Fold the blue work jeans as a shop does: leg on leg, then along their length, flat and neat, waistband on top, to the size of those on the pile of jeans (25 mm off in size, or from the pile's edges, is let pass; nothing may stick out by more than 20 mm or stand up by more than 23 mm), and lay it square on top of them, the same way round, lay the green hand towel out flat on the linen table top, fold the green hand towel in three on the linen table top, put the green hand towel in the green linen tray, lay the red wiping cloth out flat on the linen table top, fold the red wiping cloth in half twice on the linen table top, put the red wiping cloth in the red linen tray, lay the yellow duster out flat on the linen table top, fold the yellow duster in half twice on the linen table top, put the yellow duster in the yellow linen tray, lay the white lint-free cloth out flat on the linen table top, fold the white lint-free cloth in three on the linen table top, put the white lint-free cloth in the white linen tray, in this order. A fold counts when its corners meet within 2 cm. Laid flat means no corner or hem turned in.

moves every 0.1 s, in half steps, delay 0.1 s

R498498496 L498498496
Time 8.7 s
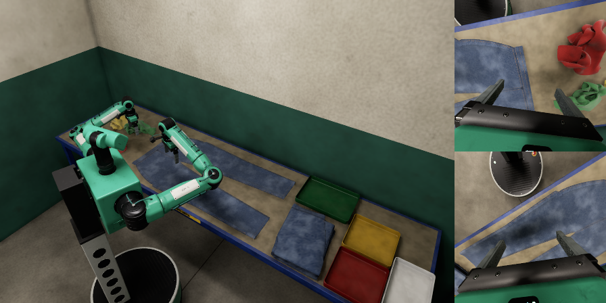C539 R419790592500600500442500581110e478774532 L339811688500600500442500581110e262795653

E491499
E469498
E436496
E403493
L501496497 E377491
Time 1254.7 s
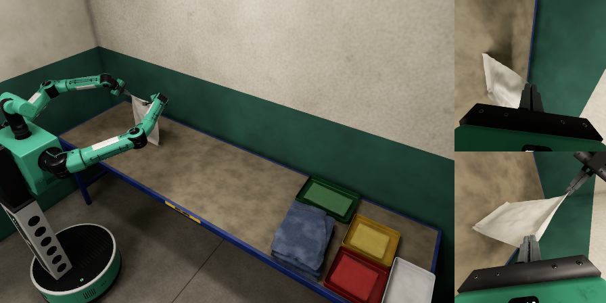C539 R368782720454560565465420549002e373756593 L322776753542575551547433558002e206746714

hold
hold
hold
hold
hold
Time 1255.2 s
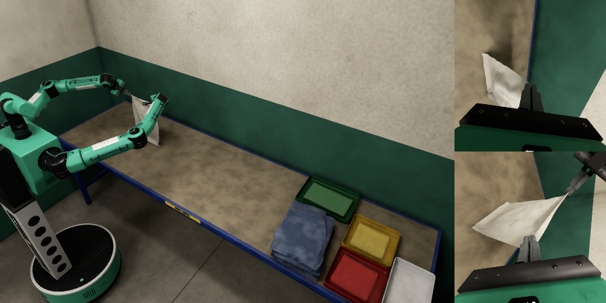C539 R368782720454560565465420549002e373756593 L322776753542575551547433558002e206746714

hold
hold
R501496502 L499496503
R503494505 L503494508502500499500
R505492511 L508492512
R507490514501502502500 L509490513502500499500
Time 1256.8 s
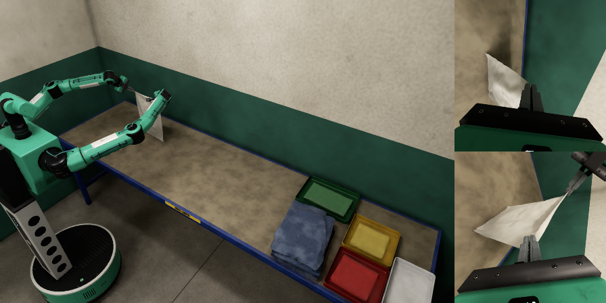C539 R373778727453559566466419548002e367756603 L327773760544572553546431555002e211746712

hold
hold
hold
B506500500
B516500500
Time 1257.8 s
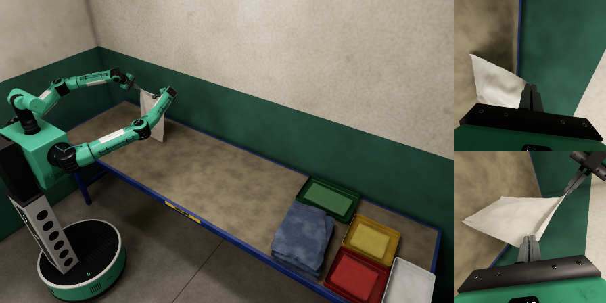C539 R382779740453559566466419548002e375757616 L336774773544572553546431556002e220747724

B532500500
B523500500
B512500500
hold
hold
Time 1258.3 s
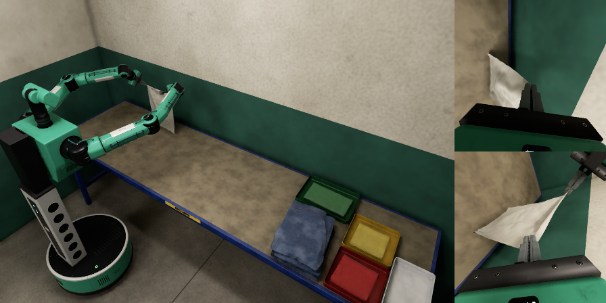C539 R390779752453559566466419548002e385756627 L344773785544572553546431555002e228746737

hold
hold
hold
hold
hold
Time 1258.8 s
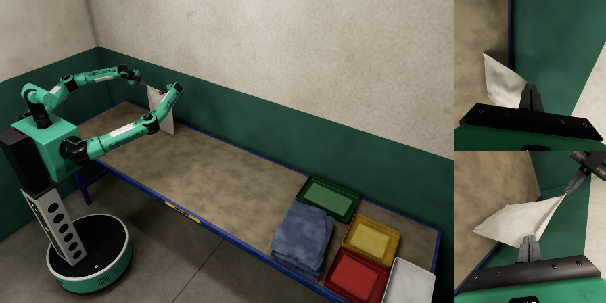C539 R390779752453559566466419548002e384756627 L344773785544572553546431555002e228746736

hold
hold
hold
hold
hold
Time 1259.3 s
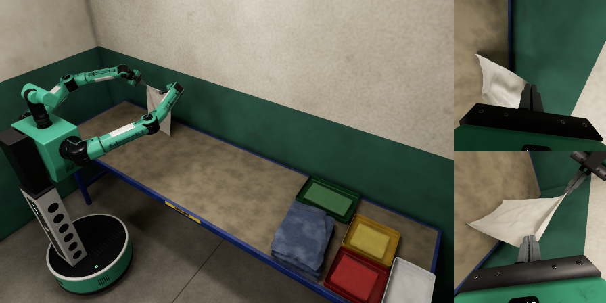C539 R390778752453559566466419548002e384756627 L344773785544572553546431555002e228746736

hold
hold
hold
hold
hold
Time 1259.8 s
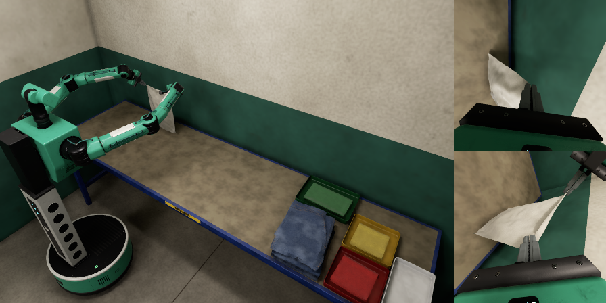C539 R390778752453559566466419548002e384756627 L344773785544572553546431555002e228746736

hold
hold
hold
hold
hold
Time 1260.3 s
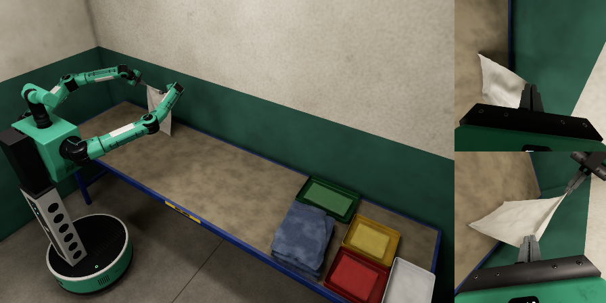C539 R390778752453559566466419548002e384756627 L344773785544572553546431555002e228746736

hold
hold
hold
hold
hold
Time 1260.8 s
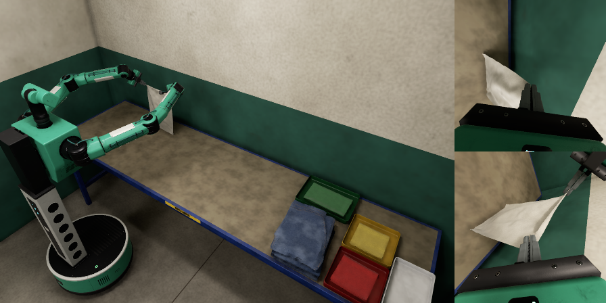C539 R390778752453559566466419548002e384756627 L344773785544572553546431555002e228746736

hold
hold
hold
hold
hold
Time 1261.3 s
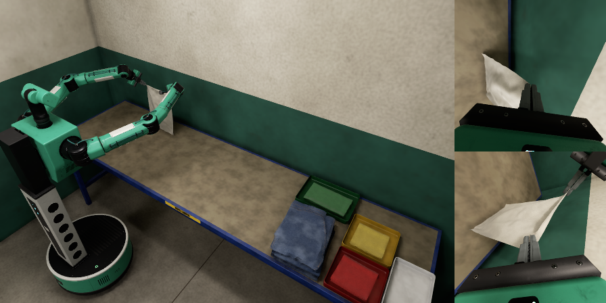C539 R390778752453559566466419548002e384756627 L344773785544572553546431555002e228746736

hold
hold
hold
hold
hold
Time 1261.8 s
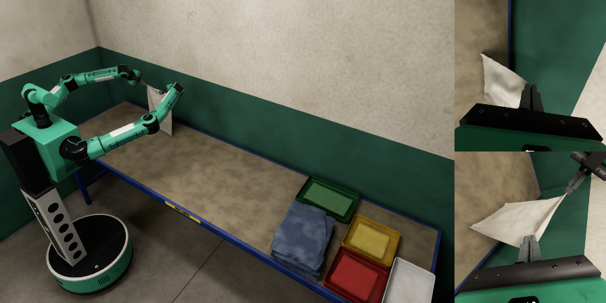C539 R390778752453559566466419548002e384756627 L344773785544572553546431555002e228746736

hold
hold
hold
hold
hold
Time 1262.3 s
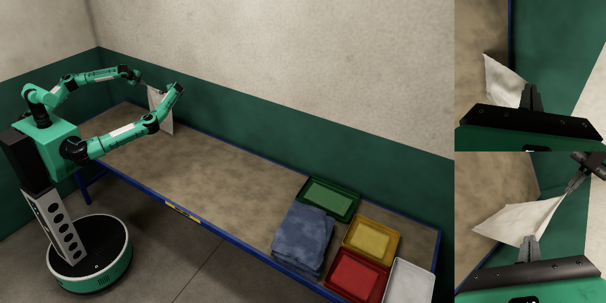C539 R390778752453559566466419548002e384756627 L344773785544572553546431555002e228746736

hold
hold
hold
hold
hold
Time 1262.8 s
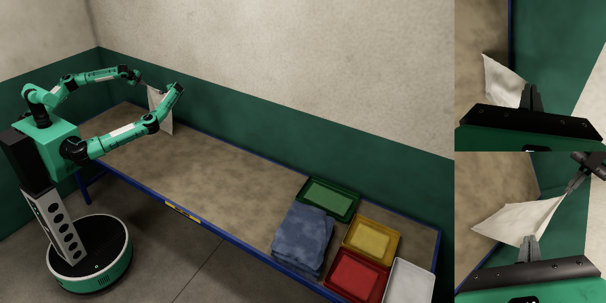C539 R390778752453559566466419548002e384756627 L344773785544572553546431555002e228746736

hold
hold
R489498488 L492498491
R482500478 L485498481
R477502467 L480500470
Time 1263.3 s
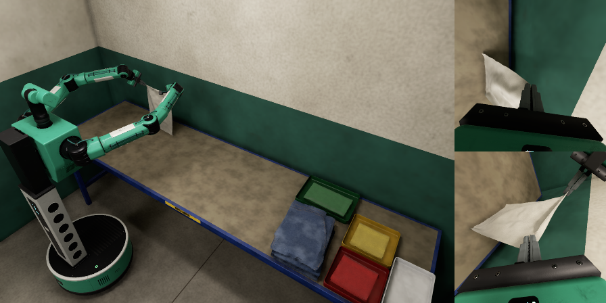C539 R389779750453559566466419548002e385756626 L343773784544572553546431555002e228746737

R473502460 L474502462
R470504457 L470504460
R469506458 L470506457
R468508457e517498461 L470506457
R468506457 L469506456e476496504
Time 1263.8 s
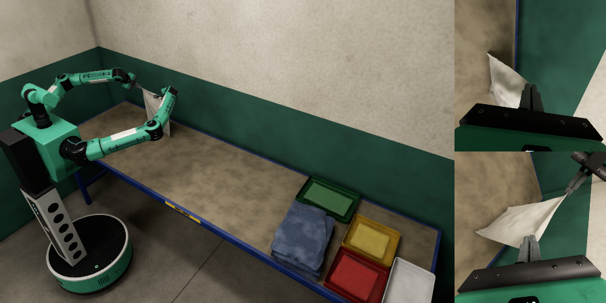C539 R382781740454559566466419548002e392757613 L336774774545572554546430555002e220746739

R469504456 L468506457
R469504456500498500500 L470504457
R469512456 L469512458
R469514458 L469516458
R469518458497498499500 L469522458498500501500
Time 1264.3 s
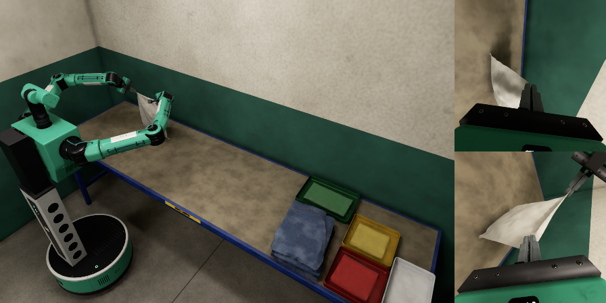C539 R374783729453559566466419548002e397756600 L328777762544572554546430555002e212746740

R469524456496498498500 L469526456
R471530454 L468532457498500501500e483506504
R469536456496498498500 L468538457497500502500
R469540458496498498500 L469542458
R470546460495498496500 L469548458497500502500
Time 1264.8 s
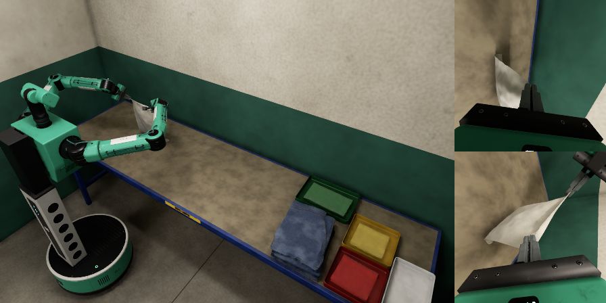C539 R366791717454561564464421550002e399757590 L320786751544573552547432556002e206747741

R469548458495498496500 L468550457497500502500
R469548456495498496500e503504476 L468552457497500502500
R469548456495500496500e502504479 L468552457497500502500
R470548457495498496500e502506482 L469554456497500502500
R469548458496498498500 L470552457498500504500e497518502
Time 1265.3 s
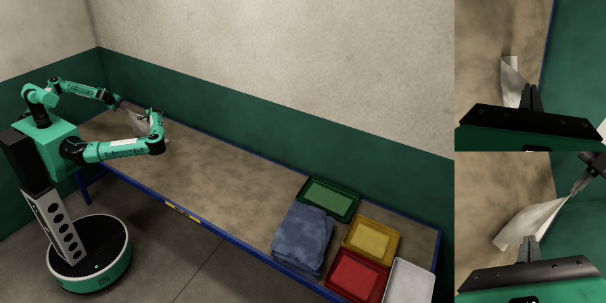C539 R359805706455566561461424553002e400759582 L313800740542575550548434558002e202754743

R469552458496498498500 L469556458496500505500e498520501
R468550457495498496500 L470552460e497522502
R468550457495498496500 L470552457497500502500
R469550458495498496500 L469554456495500503500
R469554456495498496500 L468554457
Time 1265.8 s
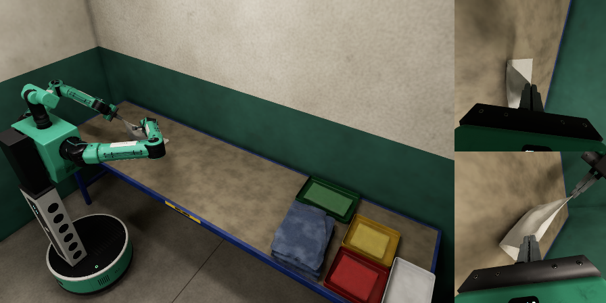C539 R351819695456569557458428555002e401761576 L305815728540578548550437560002e201759743

R468552457495498496500e501504494 L468554457497500502500
R469550458495498496500e501502497 L470554457497500502500
R470550460495498496500 L470552457497500502500
R473548460495498496500 L470552460497500502500
R475538467495498496500 L476540465497500502500
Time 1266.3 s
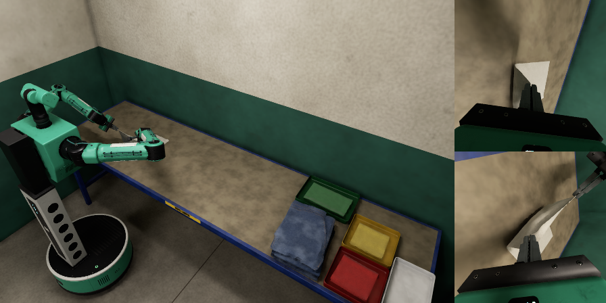C539 R343834684457573554455432557002e401763574 L297830717538580546551440562002e201768743

R477534470 L480536470
R484524480498500497500 L484524480499500503500
R490514485 L488516486
R494506492 L493508493
hold
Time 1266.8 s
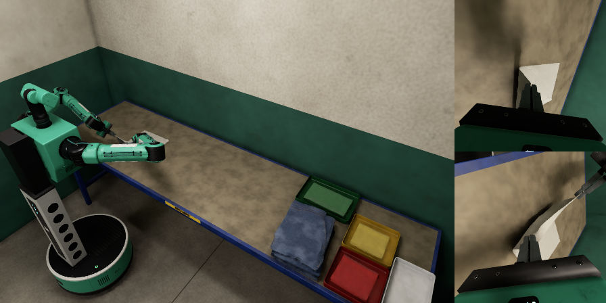C539 R339841678459575552453434558002e401765573 L293837711537581545552442563002e202774743

hold
hold
hold
hold
R498498501 L500498500
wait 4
B498500500
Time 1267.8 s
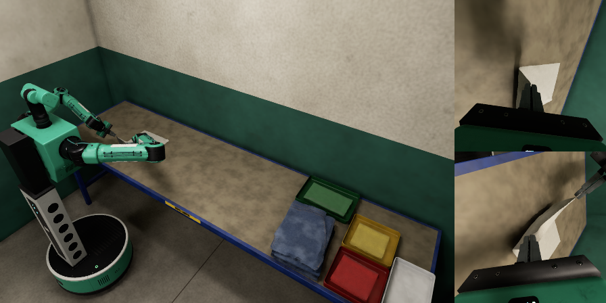C539 R339841678459575552453434559002e401765573 L293838711537581545552442563002e202774743

B488500500
B473500500
B459500499
B452500499
B454500499
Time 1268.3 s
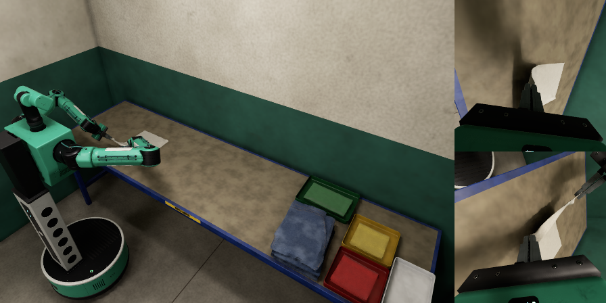C539 R332841667459575552453434559002e395765564 L286837700537581545552442563002e196774735

B465499500
B481499500
hold
hold
hold
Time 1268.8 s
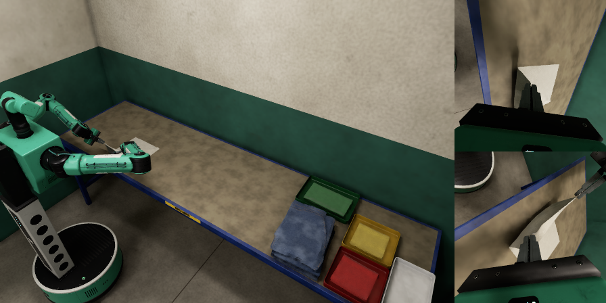C539 R325841657459575552453434559002e387765551 L279838690537581545552442563002e188774722

hold
hold
R498498497
hold
hold
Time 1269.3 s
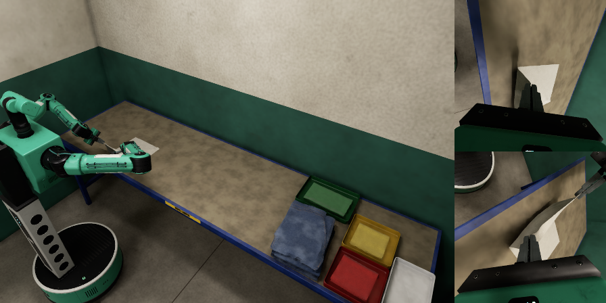C539 R325841656459575552453434559002e387765551 L279837690537581545552442562002e188774722

hold
hold
R494502495 L494504495
R490508490499500498500 L490512490
R489514484499498498500 L487518485498500501500
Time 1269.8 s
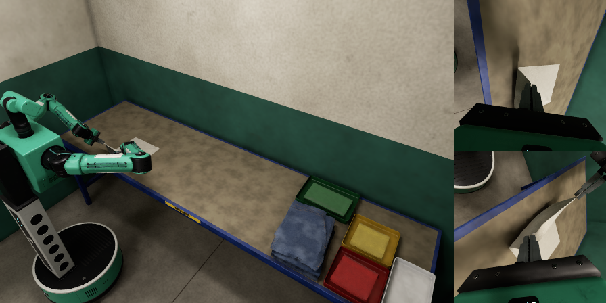C539 R325842656459575552453434559002e387765551 L279838689537581545552442563002e188774722

R486518480497498499500 L486520480
R485520479496498498500 L484522477498500501500
R486518480 L484522477498500501500
R485518481499498498500 L484522480498500501500
R485518481499498498500 L484524480498500501500
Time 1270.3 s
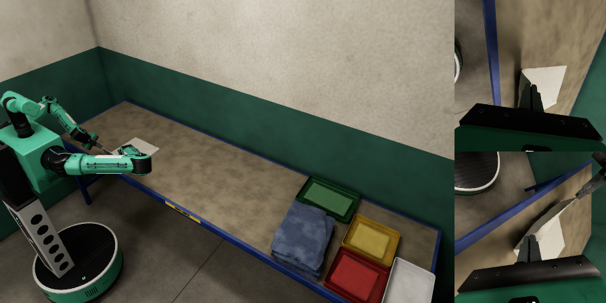C539 R322847651459577549451436559002e387767550 L275844684536582544553443563002e189779722

R485518481498498497500 L485522479498500501500
R485518481 L485522479498500501500
R486520480496500498500 L484522480498500501500
R486520480496498498500 L485524481498500501500
R485520481 L486524480497500502500
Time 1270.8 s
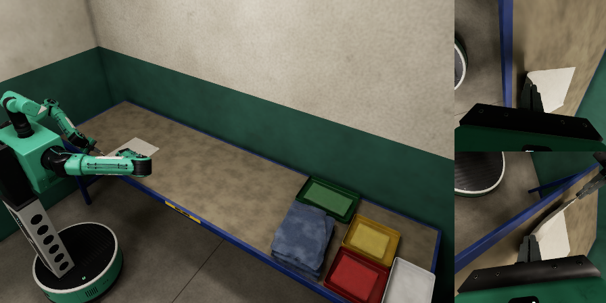C539 R318852646460579547449438560002e387770550 L271851679535583543553445564002e189784721

R485520481499500498500e501508504 L486524480e505514497
R486520480 L486526480498500501500e505514497
R486520483499500498500 L486526480497500502500e505518497
R486522483 L486524480e502518496
R485522481499500498500 L485524481497500502500
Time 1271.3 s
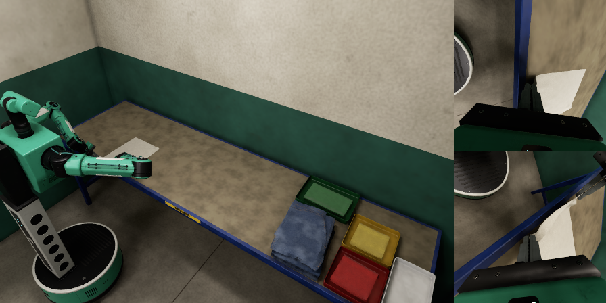C539 R315859642461580546448439561002e387773550 L268858674533585540554448566002e191789720

R486520480498500497500 L486526483
R487520482 L487526482498500501500
R488516486 L490520485498500501500
R492510491 L492514491498500501500
R495506493497500499500 L494506495
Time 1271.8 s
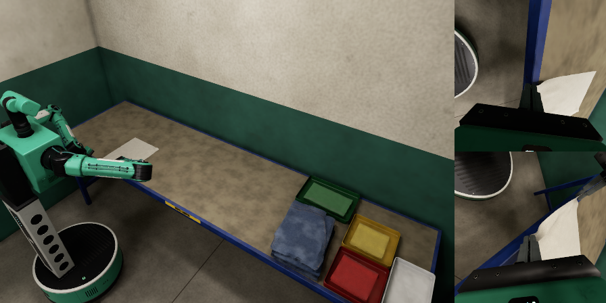C539 R312864637462581545448441561002e386778549 L265865670532586539555449567002e191795718

hold
R497498499500500500500
hold
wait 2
R499498498500500500515 L497498499500500500508
R499498498500500500508
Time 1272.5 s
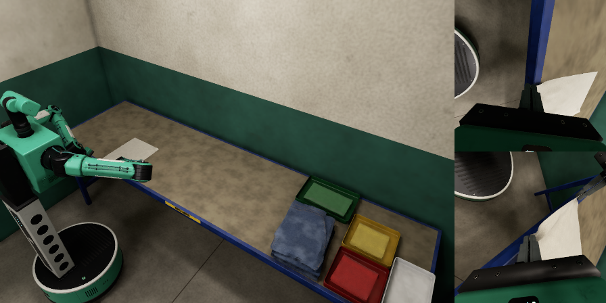C539 R312864637462581545448441562002e386778549 L265865669532587539555450567002e191795718

hold
L499500498
R497500499500500500508 L499500498500500500508
hold
hold
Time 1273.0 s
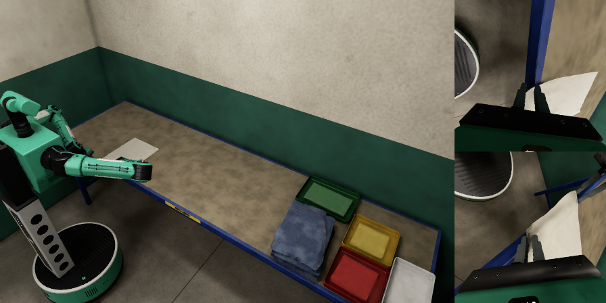C539 R312864637461581545448441562010e386778549 L265865669532587539555450567017e191795718

hold
R501498497 L496498501
R508496490499500498500 L486498500497500502500
R516496481498500497505 L476496500493500505505
R518496477498500497500 L473496499493500505500
